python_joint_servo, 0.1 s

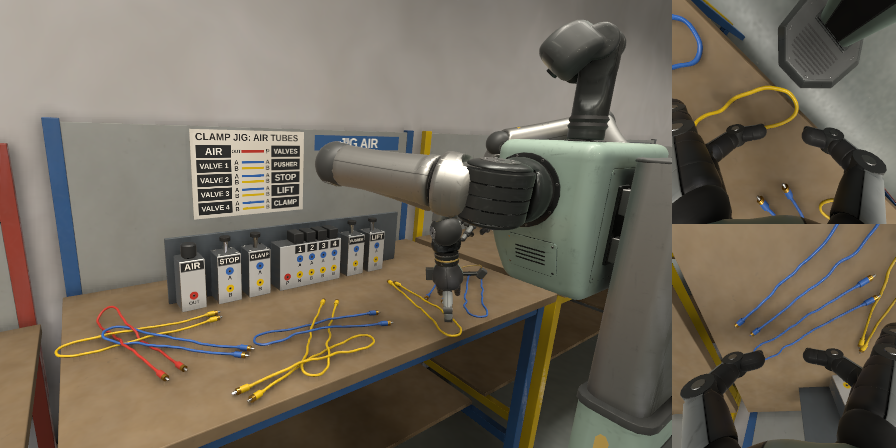R joints 131 53 -129 122 -72 12 63, 470 -294 186, 9 -1 -100, -1 100 -1, 40, tips 0 -30 129, 23 103 129, 0 28 130, -23 102 129. L joints 95 20 -110 135 -65 -10 152, 293 30 56, -6 -14 -99, -65 76 -7, 37, tips 0 28 129, 23 -103 129, 0 -26 131, -23 -103 129. Torso joints 763. Base. Camera -314 812 527, 80 -54 -25, -55 -83 4
right.servo_j([2.282, 0.929, -2.254, 2.134, -1.249, 0.208, 1.099])
right.gripper.move(0.040)
right.move_thumb(0.000, -0.030, 0.129)
right.move_index(0.023, 0.103, 0.129)
right.move_middle(0.000, 0.028, 0.130)
right.move_ring(-0.023, 0.102, 0.129)
left.servo_j([1.653, 0.347, -1.914, 2.353, -1.134, -0.168, 2.646])
left.gripper.move(0.037)
left.move_thumb(0.000, 0.028, 0.129)
left.move_index(0.023, -0.103, 0.129)
left.move_middle(0.000, -0.026, 0.131)
left.move_ring(-0.023, -0.103, 0.129)
torso.move(0.763)
base.move(0.000, 0.000, 0.000)

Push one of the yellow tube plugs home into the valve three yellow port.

right.servo_j([2.282, 0.929, -2.254, 2.133, -1.249, 0.209, 1.099])
right.gripper.move(0.039)
right.move_middle(0.000, 0.027, 0.130)
left.servo_j([1.670, 0.347, -1.896, 2.363, -1.143, -0.143, 2.661])
left.gripper.move(0.036)
